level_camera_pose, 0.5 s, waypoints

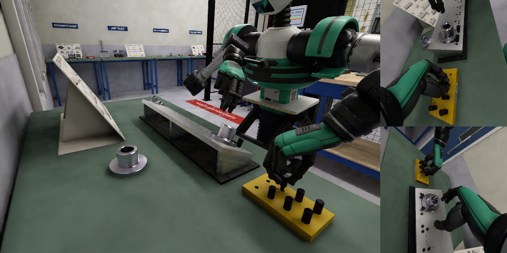R 105 167 557, -32 92 -22, 3 -22 -98, 59, tips 15 10 124, 24 83 126, 7 84 125, -10 41 62, -22 40 57. L 206 259 347, -1 100 0, 91 0 -41, 6, tips 15 -36 124, 24 -54 125, 6 -60 125, -10 -41 64, -21 -39 58. Base. Camera 307, 1 38 92, 100 -1 0
R526542389468592478503478402059t500500500i500500500m500500500r500500500l500500500 L552565337499600500591500459006t500500500i500500500m500500500r500500500l500500500 B500500500

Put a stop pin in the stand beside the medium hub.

R510543416478596484506485401059i500499500r500500502l500500501 L545546354491599493589505455000t500495499i499502499m500504499r500499496l500499497
